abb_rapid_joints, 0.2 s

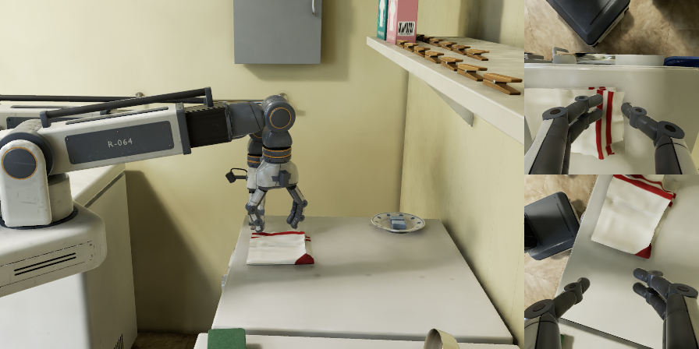R joints 32 97 61 5 -96 -13, 471 -404 125, 6 7 -100, 95 -31 3, 60, tips 0 -39 145, 12 38 146, -12 38 147. L joints -35 88 239 3 -89 -102, 581 -213 45, -5 -3 -100, 73 68 -6, 25, tips 0 22 146, 12 -20 147, -12 -20 147. Torso joints 652. Camera -296 -1256 575, 62 73 -28, 76 -65 -1
T_ROB_R: MoveAbsJ [31.7,96.9,60.8,5.2,-96.2,-13.0], vmax, fine, tool0;
T_ROB_R: g_MoveTo 59.9;
T_ROB_R: Set_thumb [0.0,-39.2,145.2];
T_ROB_R: Set_index [11.5,37.9,146.4];
T_ROB_R: Set_middle [-11.5,37.8,146.6];
T_ROB_L: MoveAbsJ [-34.6,88.0,238.8,3.2,-89.2,-102.3], vmax, fine, tool0;
T_ROB_L: g_MoveTo 24.6;
T_ROB_L: Set_thumb [0.0,21.8,145.5];
T_ROB_L: Set_index [11.5,-19.8,146.5];
T_ROB_L: Set_middle [-11.5,-19.9,146.6];
Set_torso [652.5];

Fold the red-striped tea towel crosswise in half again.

T_ROB_R: g_MoveTo 60.4;
T_ROB_R: Set_thumb [0.0,-39.4,145.2];
T_ROB_R: Set_index [11.5,38.5,146.4];
T_ROB_R: Set_middle [-11.5,38.4,146.6];
T_ROB_L: MoveAbsJ [-34.2,89.0,230.8,3.2,-90.2,-102.6], vmax, fine, tool0;
T_ROB_L: g_MoveTo 37.2;
T_ROB_L: Set_thumb [0.0,30.8,145.5];
T_ROB_L: Set_index [11.5,-29.8,146.5];
T_ROB_L: Set_middle [-11.5,-29.9,146.6];
